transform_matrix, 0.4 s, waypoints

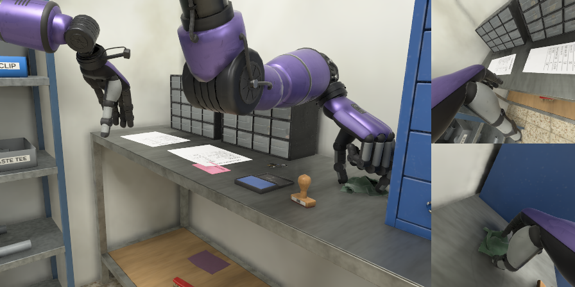R 584 -816 907, 0 0 -100, -61 -79 0, 48, tips 26 30 218, 26 133 220, 11 76 130, -17 71 115, -37 68 104. L 764 -25 1007, 0 0 -100, -100 0 0, 168, tips 26 19 216, 37 -182 218, 7 -183 219, -22 -184 213, -49 -181 180. Camera -349 -502 1207, 97 11 -22, 11 -99 1
right matrix: 0.792 -0.610 0.001 0.584 -0.610 -0.792 0.000 -0.816 0.001 -0.001 -1.000 0.907; gripper: 0.048; thumb: 0.026 0.030 0.218; index: 0.026 0.133 0.220; middle: 0.011 0.076 0.130; ring: -0.017 0.071 0.115; little: -0.037 0.068 0.104
left matrix: 0.001 -1.000 0.000 0.764 -1.000 -0.001 -0.002 -0.025 0.002 0.000 -1.000 1.007; gripper: 0.168; thumb: 0.026 0.019 0.216; index: 0.037 -0.182 0.218; middle: 0.007 -0.183 0.219; ring: -0.022 -0.184 0.213; little: -0.049 -0.181 0.180

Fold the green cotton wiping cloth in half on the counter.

right matrix: 0.798 -0.602 0.012 0.584 -0.602 -0.798 0.021 -0.815 -0.004 -0.024 -1.000 0.920; index: 0.027 0.134 0.219; ring: -0.017 0.070 0.115; little: -0.037 0.069 0.104
left matrix: 0.001 -1.000 0.000 0.764 -1.000 -0.001 -0.001 -0.025 0.001 0.000 -1.000 1.007
